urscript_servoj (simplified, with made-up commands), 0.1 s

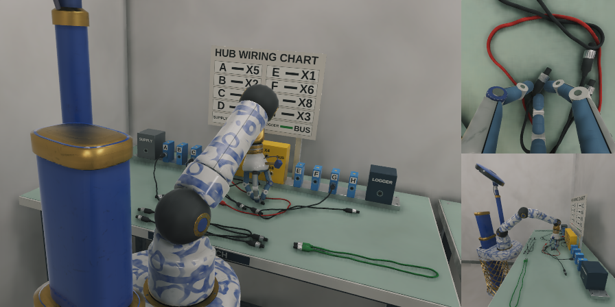R joints 4 50 36 76 -38 75 -107, 576 106 15, -8 -22 -97, -82 57 -6, 16, tips 0 -17 147, 15 10 147, -11 7 145. Torso joints 473. Base. Camera -480 -447 545, 80 51 -31, 55 -83 6
servoj([0.0759, 0.8761, 0.6286, 1.3235, -0.6628, 1.3059, -1.8695])
rq_move(226)
set_thumb([0.000, -0.017, 0.147])
set_index([0.015, 0.010, 0.147])
set_middle([-0.011, 0.007, 0.145])
set_torso([0.473])
set_base([0.000, 0.000, 0.0000])

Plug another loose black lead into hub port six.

servoj([0.0690, 0.8666, 0.6153, 1.3585, -0.6854, 1.2688, -1.8395])
rq_move(236)
set_thumb([0.000, -0.012, 0.145])
set_index([0.011, 0.007, 0.145])
set_middle([-0.011, 0.006, 0.145])
set_base([0.000, 0.000, -0.0002])
